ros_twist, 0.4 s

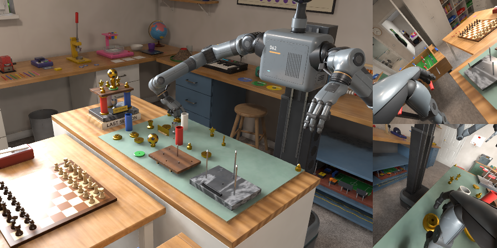R 310 -530 37, -25 -6 -97, -12 99 -3, 36, tips 17 10 113, 27 82 114, 6 44 75, -13 40 67. L 482 368 354, 0 0 -100, -100 0 0, 96, tips 17 13 122, 29 -106 123, 6 -107 125, -18 -107 121. Base. Camera 1521 832 799, -63 -66 -40, -73 68 2

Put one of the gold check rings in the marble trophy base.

right_twist: {linear: {x: 0.002, y: 0.007, z: -0.050}, angular: {x: 0.00, y: 0.00, z: 0.00}}
right_gripper: {position: 0.036}
right_thumb: {thumb_x: 0.000, thumb_y: 0.000, thumb_z: 0.000}
right_index: {index_x: 0.000, index_y: 0.000, index_z: 0.000}
right_middle: {middle_x: 0.000, middle_y: 0.000, middle_z: 0.000}
right_ring: {ring_x: 0.000, ring_y: 0.000, ring_z: 0.000}
left_twist: {linear: {x: 0.000, y: 0.000, z: 0.000}, angular: {x: 0.00, y: 0.00, z: 0.00}}
left_gripper: {position: 0.096}
left_thumb: {thumb_x: 0.000, thumb_y: 0.000, thumb_z: 0.000}
left_index: {index_x: 0.000, index_y: 0.000, index_z: 0.000}
left_middle: {middle_x: 0.000, middle_y: 0.000, middle_z: 0.000}
left_ring: {ring_x: 0.000, ring_y: 0.000, ring_z: 0.000}
cmd_vel: {linear: {x: 0.000, y: 0.000}, angular: {z: 0.000}}
